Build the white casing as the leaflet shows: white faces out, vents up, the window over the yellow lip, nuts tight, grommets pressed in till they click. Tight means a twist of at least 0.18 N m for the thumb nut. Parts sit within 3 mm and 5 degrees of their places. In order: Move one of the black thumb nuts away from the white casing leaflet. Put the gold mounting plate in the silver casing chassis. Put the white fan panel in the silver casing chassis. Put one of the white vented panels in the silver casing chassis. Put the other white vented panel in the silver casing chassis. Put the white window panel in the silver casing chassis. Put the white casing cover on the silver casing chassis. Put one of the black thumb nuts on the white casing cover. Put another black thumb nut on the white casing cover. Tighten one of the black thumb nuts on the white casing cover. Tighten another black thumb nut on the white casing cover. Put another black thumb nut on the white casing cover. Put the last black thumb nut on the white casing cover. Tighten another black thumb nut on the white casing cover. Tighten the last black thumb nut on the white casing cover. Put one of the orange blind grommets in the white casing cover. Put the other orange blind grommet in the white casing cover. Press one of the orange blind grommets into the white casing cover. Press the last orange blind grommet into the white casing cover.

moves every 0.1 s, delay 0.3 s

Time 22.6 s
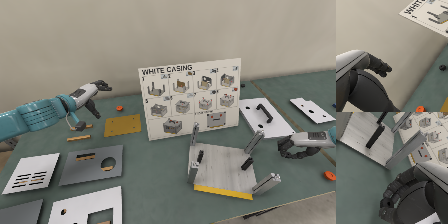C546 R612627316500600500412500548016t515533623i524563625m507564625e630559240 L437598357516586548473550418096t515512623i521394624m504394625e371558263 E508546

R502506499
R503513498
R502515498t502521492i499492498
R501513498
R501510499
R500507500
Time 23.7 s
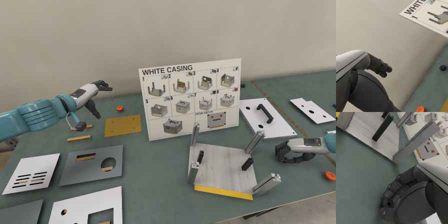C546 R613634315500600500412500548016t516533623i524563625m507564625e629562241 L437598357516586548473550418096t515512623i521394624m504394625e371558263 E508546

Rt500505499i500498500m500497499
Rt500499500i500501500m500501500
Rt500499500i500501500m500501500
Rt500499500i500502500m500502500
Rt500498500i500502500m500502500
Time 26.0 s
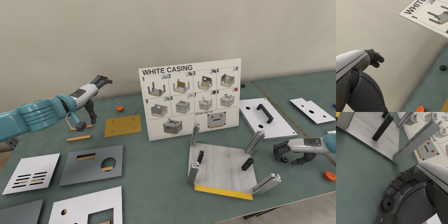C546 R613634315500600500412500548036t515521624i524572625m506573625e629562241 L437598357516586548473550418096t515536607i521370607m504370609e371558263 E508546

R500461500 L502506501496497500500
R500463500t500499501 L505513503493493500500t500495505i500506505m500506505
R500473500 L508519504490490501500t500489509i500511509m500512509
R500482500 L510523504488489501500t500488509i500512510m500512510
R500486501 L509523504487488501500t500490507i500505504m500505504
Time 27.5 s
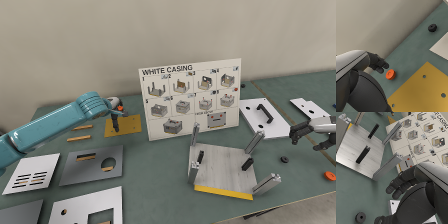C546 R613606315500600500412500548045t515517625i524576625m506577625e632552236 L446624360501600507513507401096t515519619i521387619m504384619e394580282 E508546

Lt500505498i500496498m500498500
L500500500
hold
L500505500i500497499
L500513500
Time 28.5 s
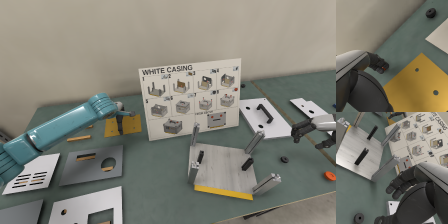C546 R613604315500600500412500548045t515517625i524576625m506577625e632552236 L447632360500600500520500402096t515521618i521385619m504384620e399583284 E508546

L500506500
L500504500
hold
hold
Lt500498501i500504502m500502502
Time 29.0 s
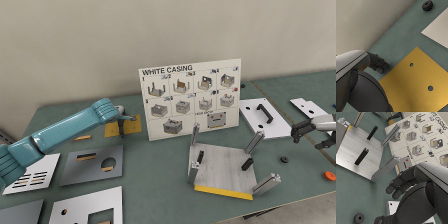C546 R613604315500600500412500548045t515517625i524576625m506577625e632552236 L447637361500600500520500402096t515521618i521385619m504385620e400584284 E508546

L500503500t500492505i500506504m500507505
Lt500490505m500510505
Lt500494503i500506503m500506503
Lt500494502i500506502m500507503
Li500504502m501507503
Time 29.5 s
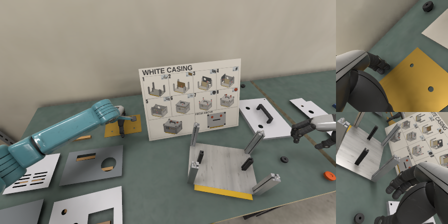C546 R613604315500600500412500548045t515517625i524576625m506577625e632552237 L447637361500600502520502402096t515518620i521388621m504386622e400584284 E508546

Lt501497501m501508503
Lt501496501m501504500
Lt500495502
Lt500494502
Lm500505501
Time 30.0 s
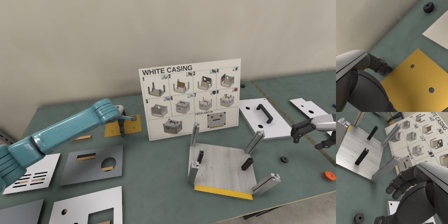C546 R613604315500600500412500548045t515517625i524576625m506577625e632552237 L447637361500600502520502402096t515516622i521394624m504387623e400584284 E508546

hold
hold
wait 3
L499505498499504500500
L499505497499509500500
L499505496498512500500
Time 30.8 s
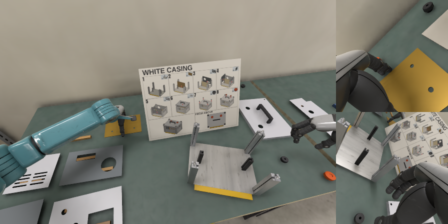C546 R613604315500600500412500548045t515517625i524576625m506577625e632552237 L447637361500600501520501402096t515514622i521394624m504388622e400584284 E508546

L500505496498512500500
L500506496499512500500
L501506496499513500500
L500506496499514500500
L499506496499513500500
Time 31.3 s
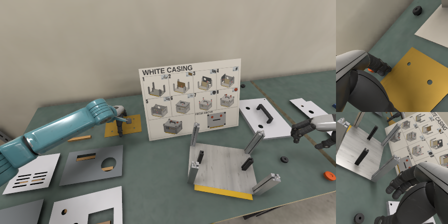C546 R613604315500600500412500548045t515517625i524576625m506577625e632552237 L447637361500600501504501400096t516513623i521393624m503389623e397582283 E508546

L499506496498513500500
L499506496498513500500
L500506496499513500500
L500506496499513500500
L499506496499513500500
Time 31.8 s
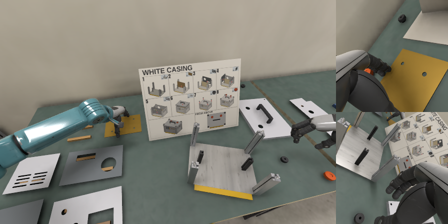C546 R613604315500600500412500548045t515517625i524576625m506577625e632552237 L447637360500600501482501402096t517512623i520392623m503390623e393579282 E508546

L499506496499513500500
L499506495498513500500
L499506496498514501500
L499506496499514501500
L499506496499513500500
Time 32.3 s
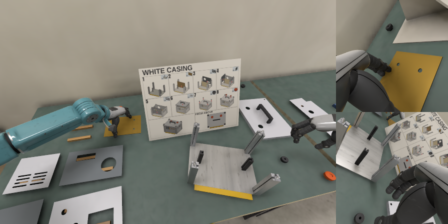C546 R613604315500600500412500548045t515517625i524576625m506577625e632552237 L447637358500600501461501408096t518512623i520393624m503389623e390576281 E508546

L499506496499513500500
L499506496499513501500
L499506496499513501500
L499506496498514501500
L499506496498514500500
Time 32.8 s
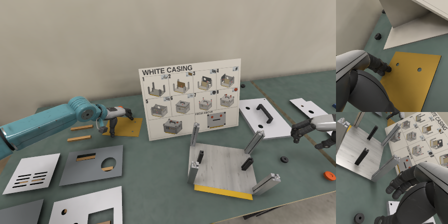C546 R613604315500600500412500548045t515517625i524576625m506577625e632552237 L447637357501600501441502419096t518513623i520393624m502389623e389574282 E508546

L500506496499513500500
L500506495499513501500
L500506495499514501500
L499506496499514501500
L499506496499513501500
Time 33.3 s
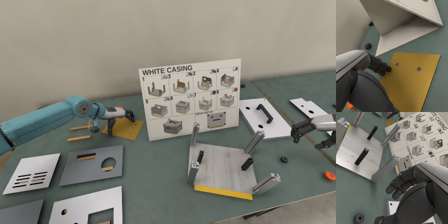C546 R613604315500600500412500548045t515517625i524576625m506577625e632552237 L447637356501600501425502434096t517513623i520393624m502388623e389572283 E508546

L499506496498513501500
L499506496498514501500
L500506496499514501500
L500506495499514501500
L499506495499513501500
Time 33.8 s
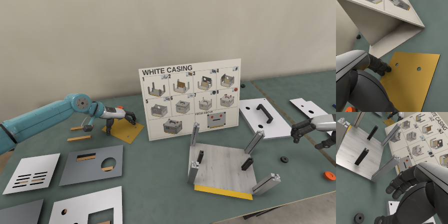C546 R613604315500600500412500548045t515517625i524576625m506577625e632552237 L446637355501600501412501452096t517513622i520393623m502388622e390572284 E508546

L499506496499513501500
L500506496499512501500e506499507
L500506497499509501500
L499506497499506501500
hold
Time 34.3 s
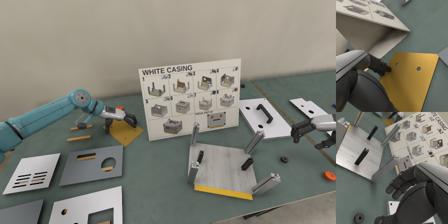C546 R613604315500600500412500548045t515517625i524576625m506577625e632552237 L446637354501600501404501472096t517514622i520393624m502388622e393573287 E508546

hold
hold
L498506497499504501500
L497506497499507501500
L496506497499508501500
L496506497499509501500
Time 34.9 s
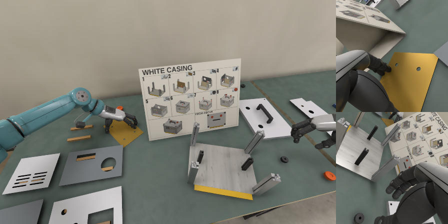C546 R613604315500600500412500548045t515517625i524576625m506577625e632552236 L446636354501600501403501477096t517514622i520393623m502388622e394572288 E508546

L496506497499509501500
L496506497499508501500
L496506497499508502500
L496506497500507502500
hold
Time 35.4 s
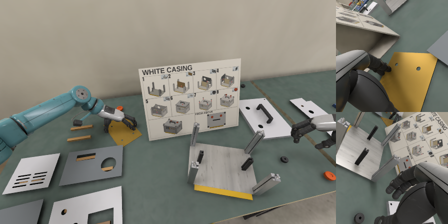C546 R613604315500600500412500548045t515517625i524576625m506577625e632552237 L445637353501600500401501489096t517514622i520392623m502387622e396573290 E508546

L498506497499502501500
hold
hold
hold
Lt499499500i501500500m502503501
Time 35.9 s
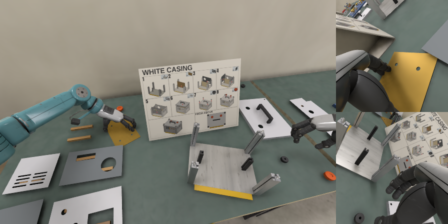C546 R613604315500600500412500548045t515517625i524576625m506577625e632552236 L444637353501600501400501496096t517513623i520392623m502387622e397573290 E508546

Lt499504497i501496497m502500499
Lt499508496i501493496m502498498
Lt499508495i501494496m502498498
Lt499506496i501495497
Lt499504497m502500500
Lt502501499m503500500
Lt502500501
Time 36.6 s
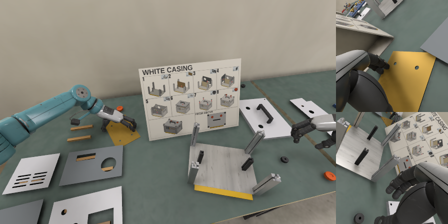C546 R613604315500600500412500548045t515517625i524576625m506577625e632552236 L444637352501600500400501497096t516521618i521386619m503384620e397573290 E508546

Lt501499502i500501501
Lt501499501m502501501
L500500499t499499500m502502501
L500491499t501499500i500502501m502502502
L500480499t499499500m501503502
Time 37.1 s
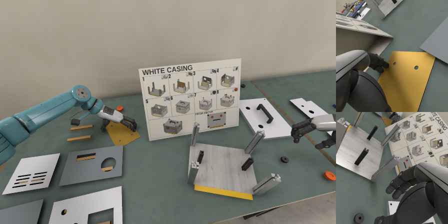C546 R613604315500600500412500548045t515517625i524576625m506577625e632552236 L444637352501600500400501497096t517522618i522384618m504383619e397573290 E508546

L500475500t499500500i500501500m500501501
L500480500m499500500
L500489500t499500500i500499499m499499499
hold
hold
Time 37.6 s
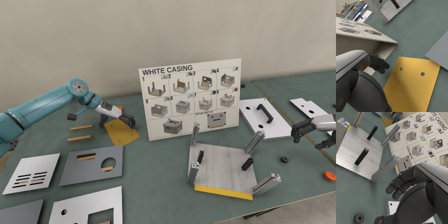C546 R613604315500600500412500548045t515517625i524576625m506577625e632552236 L444630352500600500400500497096t516521618i521386619m506385621e395570290 E508546

Lm499500500
hold
Li499501501m499507501
Lt500497502i497504503m500533499
Lt500494504i495507504m501558481
Lt500492505i495508504m502559461
Lm502536461
hold
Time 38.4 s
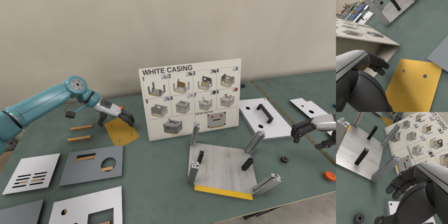C546 R613604315500600500412500548045t515517625i524576625m506577625e632552236 L444628352500600500400500497096t515521618i520386620m504396621e394569290 E508546

hold
Li500501500m500502494
L500500501t500492502i500503501
L498500505500496500500t500487502i500508502
L496499511500492500500t500484501i500513501m500500499
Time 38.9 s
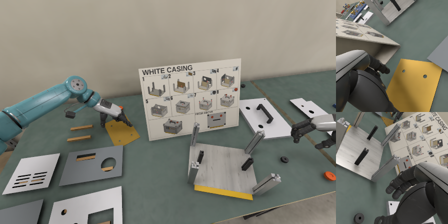C546 R613604315500600500412500548045t515517625i524576625m506577625e632552236 L444628352500600500400500497073t515513623i515394623m506455579e394569290 E508546

L494499516500488500500t500488500i500515501
L494499519500485500500t500491500i500512500
L493499521500483500500t500489500i500512500
L493499522501483500500t500488500i500512500
L492499522501483500500t500496500i500503500
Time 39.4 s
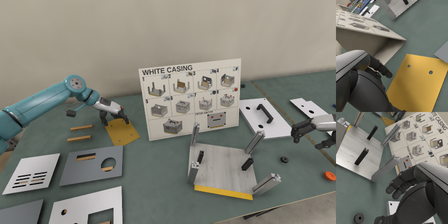C546 R613604315500600500412500548045t515517625i524576625m506577625e632552236 L443628356500600500401500487049t516496625i516408625m506457574e395569291 E508546

L492499522501483500500t501483497i501517497m500500498
L493499521501484500500t500499500i500504500m500499500
L493500519500486500500i500501500m500500501
L493501514500489500500t499504501i499495501m500500501
L494502510500493500500
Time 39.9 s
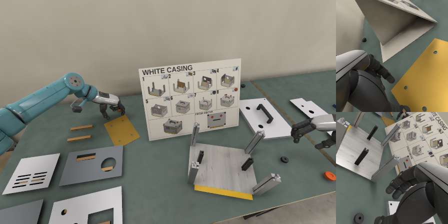C546 R613604315500600500412500548045t515517625i524576625m506577625e632552236 L439627367500600500410500457028t516483624i516423625m506457574e397569292 E508546

L497501506500497500500
hold
hold
hold
L500510499e501501501
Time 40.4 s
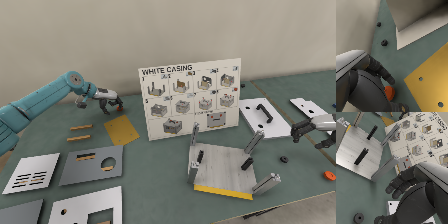C546 R613604315500600500412500548045t515517625i524576625m506577625e633552236 L436628374501600500418500443026t515482625i515425625m506456574e399568295 E508546

L500520499
L500520500
L500514500
L501509500
L500508500
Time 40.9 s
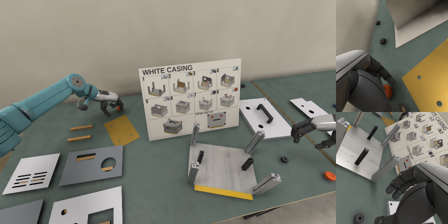C546 R613604315500600500412500548045t515517625i524576625m506577625e632552236 L436631374500600500418500443026t515482625i515425625m506456574e400569295 E508546

hold
hold
L500505499500501500500
hold
hold
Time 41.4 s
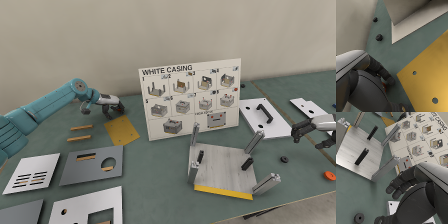C546 R613604315500600500412500548045t515517625i524576625m506577625e632552237 L436635375500600500418500443026t516482625i515425625m506456574e402571296 E508546

L504504494
L508503488500500500500
L512502482
L515502479t502499499
L517502476500499500500
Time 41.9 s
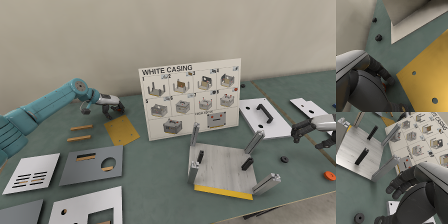C546 R613604315500600500412500548045t515517625i524576625m506577625e632552236 L436635374500600500418500443027t514482625i515425625m506456574e402571295 E508546

L517502476
L517502476t503499500
L517502476499500499500t503500501
L517502476
L517502477499499500500
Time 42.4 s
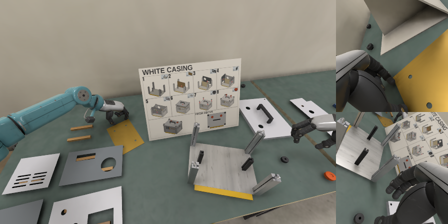C546 R613604315500600500412500548045t515517625i524576625m506577625e632552236 L444635364500600501418500442026t514481624i515425625m506456574e394571288 E508546

L517502477e494497495
L517502476
L517502476t503500500
L517502476499499500500t503500500
L517502477i500501500
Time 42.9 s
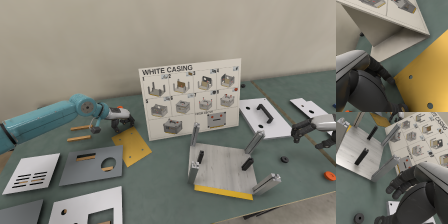C546 R613604315500600500412500548045t515517625i524576625m506577625e632552236 L452635352500600501419500441026t514481624i515424625m506456574e390571284 E508546

L517502477t503500500
L517502476
L517502476500499500500
L517502477i501500501
L517502477499499500500
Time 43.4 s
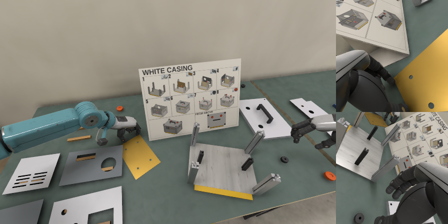C546 R613604315500600500412500548045t515517625i524576625m506577625e632552236 L461636341500600500420500440026t515481624i515425625m506456574e388572282 E508546

L515502479
L513503482t502500501
L508503488
L503503494499500500500
Lt501500500i500501499
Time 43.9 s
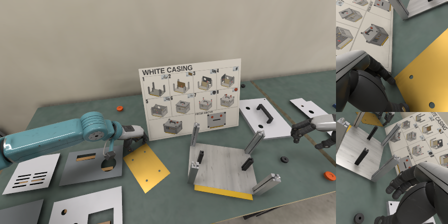C546 R613604315500600500412500548045t515517625i524576625m506577625e632552236 L469635330500600501421500439026t516482624i515424626m506456574e388575279 E508546

hold
L500501499t501501500
L500494500t501501500
L497485501
L490475504501500499500t500501500
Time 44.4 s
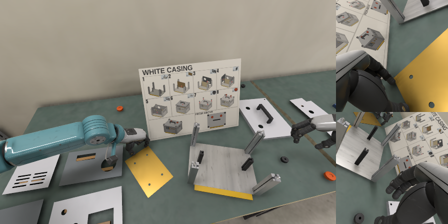C546 R613604315500600500412500548045t515517625i524576625m506577625e632552236 L471636327500600500421500439025t516481625i515425625m506456574e389576279 E508546

L481471506501500498500i500499500
L466479510502500497500t499500499
L453490514503499496500
L446499515503499495500
L445501516503500495500t499500500
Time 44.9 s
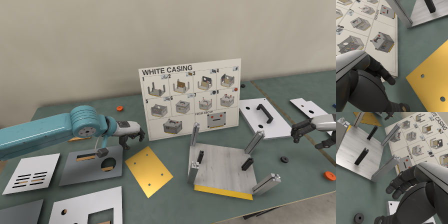C546 R613604315500600500412500548045t515517625i524576625m506577625e632552236 L465625329502600501421502439026t516482625i515425625m506456574e384571278 E508546

L445502516503500495500
L445502517503499496500
L445502516503499496500
L446501516503500495500
L448501515503500495500
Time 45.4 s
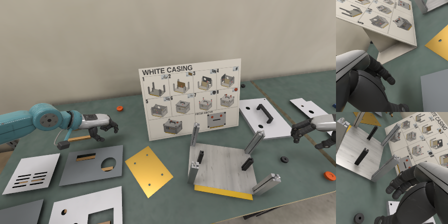C546 R613604315500600500412500548045t515517625i524576625m506577625e632552236 L437624338511599507422513439026t515482624i515424625m506456574e373558267 E508546

L453501514504500496500
L463501511503500497500
L475501507502500498500
L487501504
L496501501500500500500
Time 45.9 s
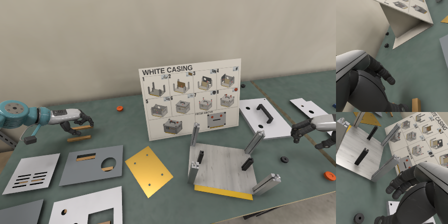C546 R613604315500600500412500548045t515517625i524576625m506577625e632552236 L411625346518597513424522439026t515482624i515424625m506456574e371556263 E508546

hold
hold
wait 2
Lt500506501i500491500m500499505
Lt499524500i501473496m499488524
Lt500542492i504461491m498454540
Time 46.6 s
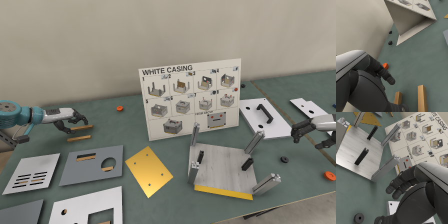C546 R613604315500600500412500548045t515517625i524576625m506577625e632552236 L406625347520597514424524439026t515482624i515424625m506456574e371558263 E508546

Lt500544484i506458483m498423529
Lt500532482i504472486m499426507
Lt500515488i502485490
hold
Lt501501498m500496498
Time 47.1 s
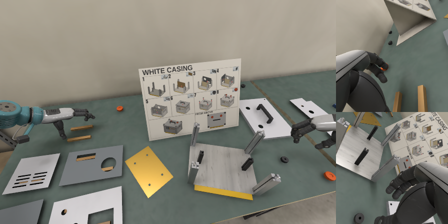C546 R613604315500600500412500548045t515517625i524576625m506577625e632552236 L406625347520597514424524439096t515527615i520380613m504398617e371558263 E508546

L500499500
R500495500e500497500 L500495500e500497499
R500488500e498495500 L500488500e501495497
R500481499e497492500 L499481500e502493495
R500476499e496490500 L500476500e503492494
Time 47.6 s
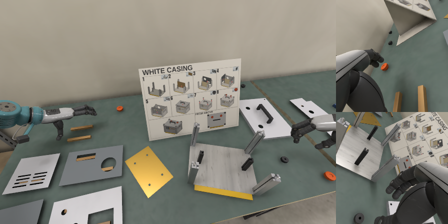C546 R613604315500600500412500548045t515517625i524576625m506577625e632552236 L406625347520597513424524439096t516536606i521370607m504370608e371558263 E508546

R500474500e496488501 L500475500e503490494
R500476501e496487501 L500476500e503489495
R500479500e496487501 L500479500e503490496
R500480500e496487501 L500480500e504490497
R500480500e496487501 L500480500e504490497
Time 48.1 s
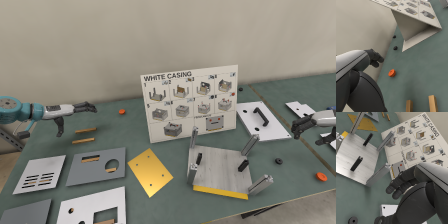C546 R614602318500600500412500548045t515517625i524576625m506577625e631557239 L406623350520597514424524439096t516536606i521370607m504370608e373563264 E508546

R500480500e496487501 L500480500e504490497
R500482500e496487501 L500482500e505491498
R500481500e495487502 L500481501e506492498
R500483500e495489502 L500483500e508494498
R500488500e494492502 L500488500e509497498
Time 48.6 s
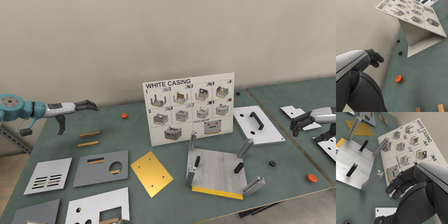C546 R614602320500600500412500548045t515517625i524576625m506577625e630561242 L407623352520597514424524439096t516536606i521370607m504370608e375569264 E508546

Re495499502 Le508503499
hold
hold
hold
R500499500
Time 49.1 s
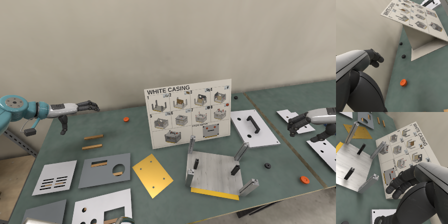C546 R614605322500600500412500548045t515517625i524576625m506577625e627565244 L407626354520597513424524439096t516536606i521370607m504370608e379575266 E508546

B500499500
B498494500
B495485500
B491475500
B487465499
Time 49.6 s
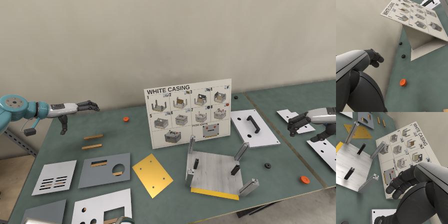C546 R614604322500600500412500548045t515517625i524576625m506577625e627565244 L407626354520597513424524439096t516536606i521370607m504370608e380575265 E508546

B484456499
B482449499
B480444499
B479440499
B478438499
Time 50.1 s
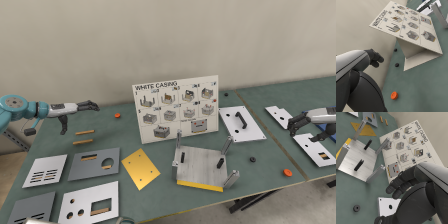C546 R614604322500600500412500548045t515517625i524576625m506577625e625565246 L407626354520597513424524439096t516536606i521370607m504370608e377575267 E508546

B477437499
B478439499
B479442499
B481447499
B484454499
